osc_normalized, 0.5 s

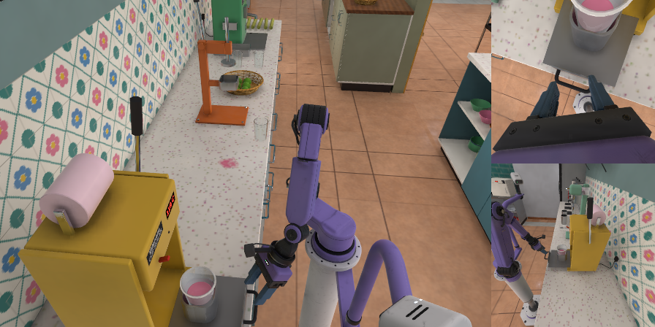R 219 181 140, 43 23 -87, 48 -88 0, 54. Camera 183 702 995, 9 -77 -63, -99 -11 0

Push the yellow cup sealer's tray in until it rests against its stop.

[-0.260, 0.062, -0.393, -0.036, 0.042, 0.145, 0.99]
